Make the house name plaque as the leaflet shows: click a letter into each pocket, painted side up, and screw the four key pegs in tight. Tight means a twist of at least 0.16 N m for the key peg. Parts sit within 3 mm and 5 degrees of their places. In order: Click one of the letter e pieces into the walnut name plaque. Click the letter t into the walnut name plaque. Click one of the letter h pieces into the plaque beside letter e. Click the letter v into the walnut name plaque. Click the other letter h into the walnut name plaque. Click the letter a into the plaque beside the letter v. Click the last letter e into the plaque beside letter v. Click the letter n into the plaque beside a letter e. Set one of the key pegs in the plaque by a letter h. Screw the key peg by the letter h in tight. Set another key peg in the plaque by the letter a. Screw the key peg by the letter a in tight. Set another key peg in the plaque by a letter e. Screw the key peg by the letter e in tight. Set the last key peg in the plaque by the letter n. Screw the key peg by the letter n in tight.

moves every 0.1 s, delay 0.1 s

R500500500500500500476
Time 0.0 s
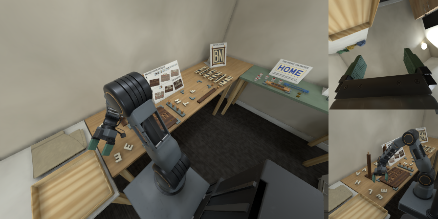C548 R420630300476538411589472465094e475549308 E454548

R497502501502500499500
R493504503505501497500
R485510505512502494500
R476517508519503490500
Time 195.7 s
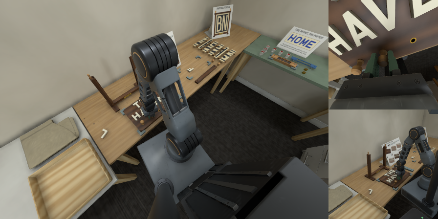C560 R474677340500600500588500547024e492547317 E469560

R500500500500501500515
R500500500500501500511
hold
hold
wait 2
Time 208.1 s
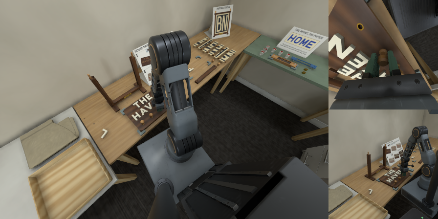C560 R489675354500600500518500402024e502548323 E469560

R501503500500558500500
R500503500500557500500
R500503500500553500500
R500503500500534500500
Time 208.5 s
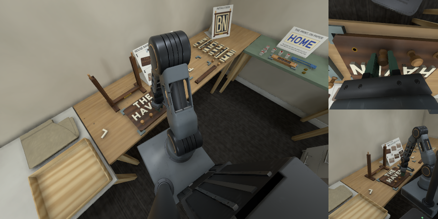C560 R488675354500600500439500421024e502548323 E469560

R501503500500513500500
hold
R501503500500501500500
R500503500500501500514
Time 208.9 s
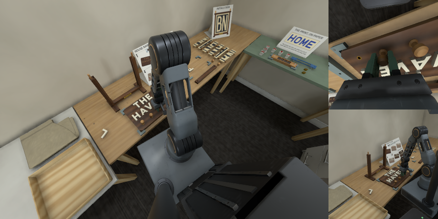C560 R488675354500600500418500443024e502548323 E469560

R500503500500500500507
hold
hold
hold
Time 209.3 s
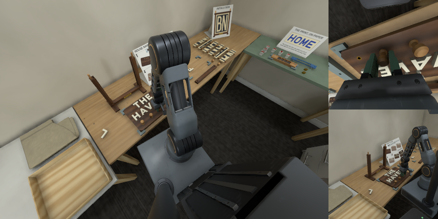C560 R488676353500600500418500443038e501548323 E469560

hold
R500499500500497500500
R500499500500477500500
R500500500500456500500
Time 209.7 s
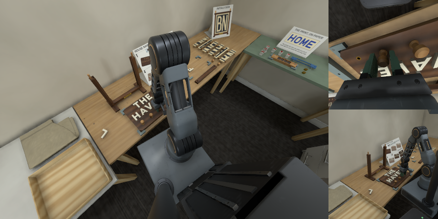C560 R488676353500600500427500432031e501548323 E469560

R500500500500446500500
R500500500500444500500
R501500500500444500500
R501500500500444500500
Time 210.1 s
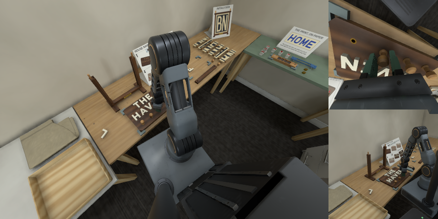C560 R489676354500600500499500400031e502548323 E469560

R500500500500444500500
R500500500500444500500
R500500500500444500500
R500500500500443500500
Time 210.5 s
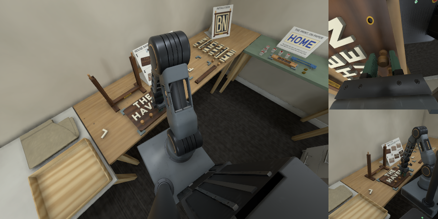C560 R489676354500600501566500425031e502548323 E469560

R500500500500444500500
R500500500500444500500
R500500500500444500500
R500500500500443499500
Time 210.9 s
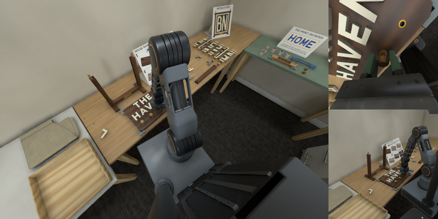C560 R489676353500600501600500509031e502548323 E469560

R500500500500443499500
R500500500500444500500
R500499500500444500500
R500499500500444500500
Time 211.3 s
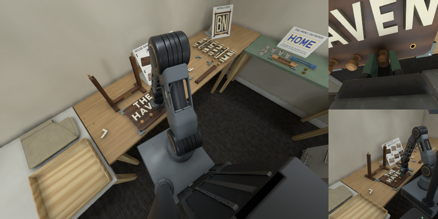C560 R489676353500600501560499580031e502548323 E469560

R500500500500443500500
R500500500500444500500
R500500500500444500500
R500500500500443500500
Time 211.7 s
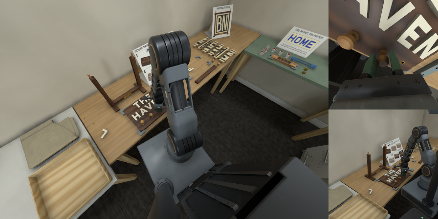C560 R489676353500600501491499600031e502548323 E469560

R500500500500444500500
R500500500500444499500
R500500500500444500500
R500500500500444500500
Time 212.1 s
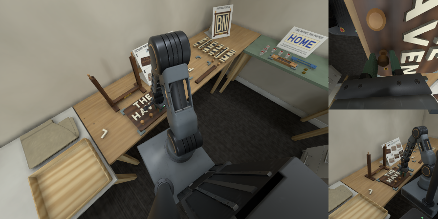C560 R489676353500600500414500551031e502548323 E469560

R500500500500444500500
R500500500500447500500
R500500500500467500500
R500500500500488500500
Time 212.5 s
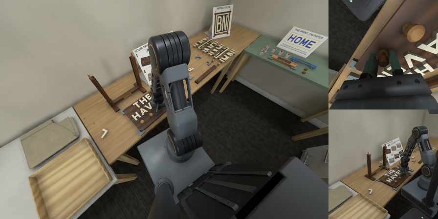C560 R489676353500600500401500484031e502548323 E469560

R500500500
R500500500500500500469
hold
hold
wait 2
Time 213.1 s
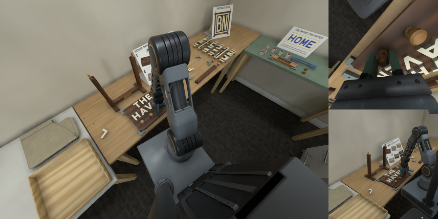C560 R489676353500600500402500482030e502548323 E469560

hold
R500500500500504500500
R500500500500524500500
R500500501500544500500
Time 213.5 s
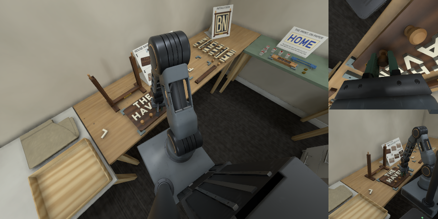C560 R489676353500600500400500497024e501548323 E469560

R500500501500554500500
R500500500500556500500
R500500500500557500500
R500500500500556500500
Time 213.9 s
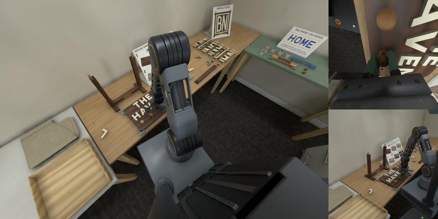C560 R488676353500600500429500571024e502548323 E469560

R500500500500556500500
R500500500500556500500
R500500500500557500500
R501500500500557500500
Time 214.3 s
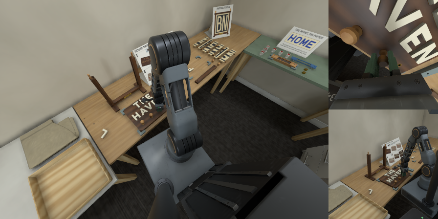C560 R488676353500600500505500600024e502548323 E469560

R501500500500556500500
R501500500500557500500
R500500500500556499500
R500500500500556499500
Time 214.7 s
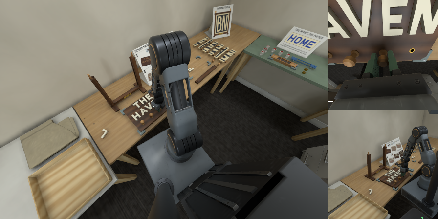C560 R489676353500600500571500570024e502548323 E469560

R500500500500556500500
R500500500500556500500
R500500500500557500500
R500500500500557500500
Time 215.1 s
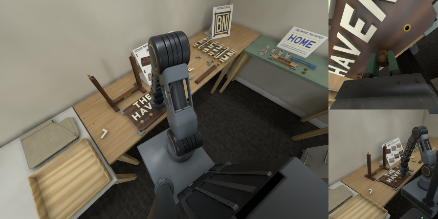C560 R488676353500600500599500484024e501548323 E469560

R500500500500556500500
R500500500500557500500
R500500500500556500500
R500500500500556500500
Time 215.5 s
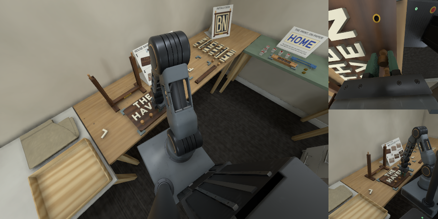C560 R489676353500600500554500416024e502548323 E469560

R500500500500556500500
R500500500500556500500
R500500500500556500500
R500500500500556500500
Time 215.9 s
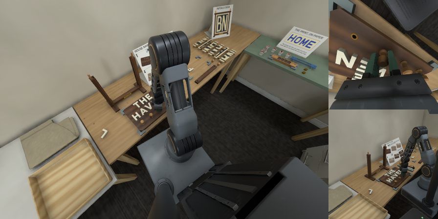C560 R489676353500600500474500403024e502548323 E469560

R500500500500557500500
R500500500500553500514
R500500500500533500508
R500500500500512500500
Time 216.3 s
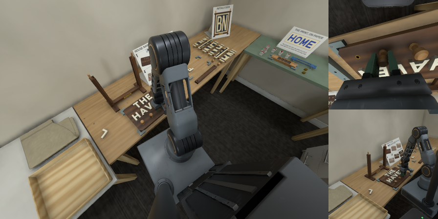C560 R489676353500600500420500440024e502548323 E469560

hold
hold
hold
hold
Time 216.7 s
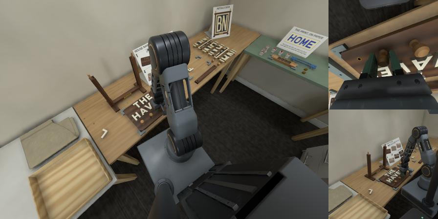C560 R489676353500600500417500444032e501548323 E469560

hold
R500500500500478500500
R500500500500457500500
R500500500500448500500
R500500500500447500500
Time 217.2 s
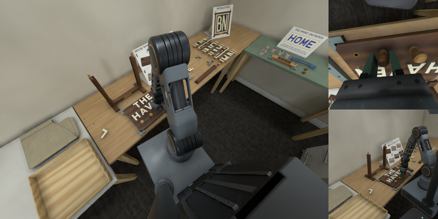C560 R489676353500600500446500416032e501548323 E469560

R500499500500447500500
R500499500500447500500
R500500500500448500500
R500500500500448500500
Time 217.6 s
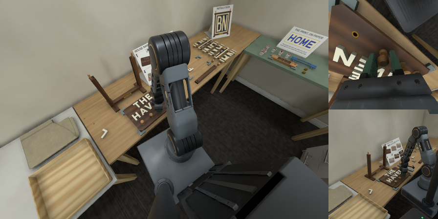C560 R488676353500600500522500402032e502548323 E469560

R500500501500448500500
R500500500500447500500
R500500500500447500500
R500500500500448500500
